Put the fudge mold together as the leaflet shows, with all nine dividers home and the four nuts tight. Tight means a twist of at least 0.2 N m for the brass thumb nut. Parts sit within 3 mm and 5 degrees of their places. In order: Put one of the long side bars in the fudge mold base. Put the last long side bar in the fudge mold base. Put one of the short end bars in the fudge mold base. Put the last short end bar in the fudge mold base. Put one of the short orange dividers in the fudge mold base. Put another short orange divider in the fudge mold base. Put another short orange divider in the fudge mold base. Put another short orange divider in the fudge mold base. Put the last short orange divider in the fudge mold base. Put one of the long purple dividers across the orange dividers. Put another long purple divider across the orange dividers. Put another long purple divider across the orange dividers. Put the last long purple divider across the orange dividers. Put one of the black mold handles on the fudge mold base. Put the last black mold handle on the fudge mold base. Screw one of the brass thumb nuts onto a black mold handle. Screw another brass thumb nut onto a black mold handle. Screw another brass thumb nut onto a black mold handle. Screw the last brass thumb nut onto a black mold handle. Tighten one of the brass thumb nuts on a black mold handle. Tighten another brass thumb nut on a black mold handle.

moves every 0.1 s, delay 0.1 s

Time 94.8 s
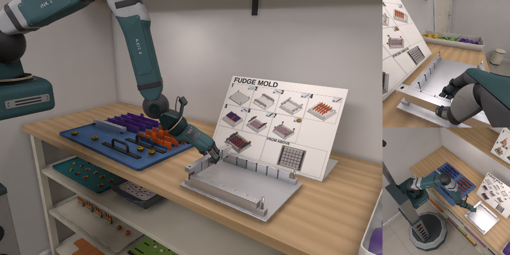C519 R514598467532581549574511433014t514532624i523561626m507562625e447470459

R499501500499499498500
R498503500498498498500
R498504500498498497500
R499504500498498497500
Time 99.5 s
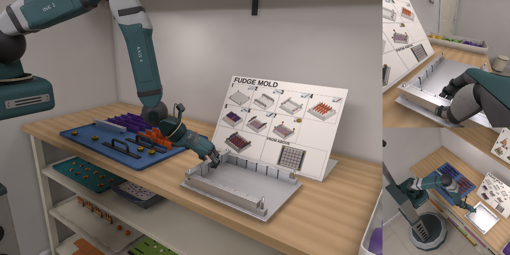C519 R514603467532583546578505437014t515532624i523561626m507561625e450475459

R499503500
R499501500
hold
hold
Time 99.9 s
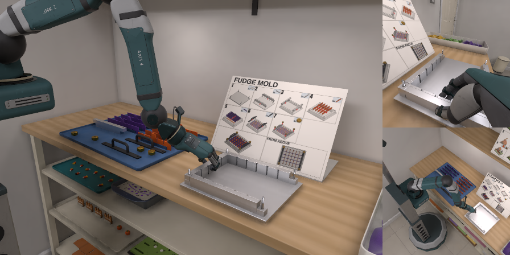C519 R514605466532583545578503438015t515532624i523561626m506562625e450476459

R500500501t500513496i500493498m499494498
Rt499500500i500499500m500499500
Rt500498500i500502500m500502500
Rt500496500i499504500m500504500
Rt500495500i500507500m500507500
Rt500495500i500506500
Rt500497500i501503500m500503500
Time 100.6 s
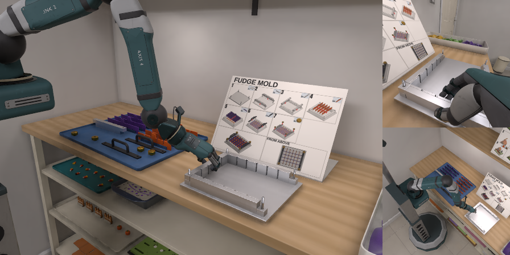C519 R514605467532583545578503438025t515527625i523567626m506567625e450477459

hold
hold
hold
R499497500
R499492500
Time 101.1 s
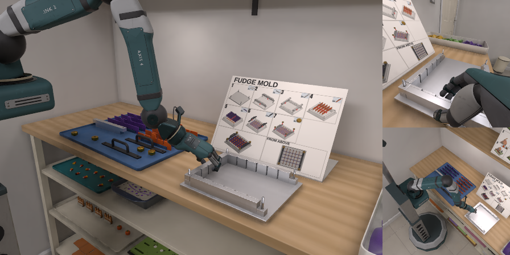C519 R513604467532583545578503438028t515525624i524568626m506569625e450476459

R499484500
R500477500
R500478500
R500488500
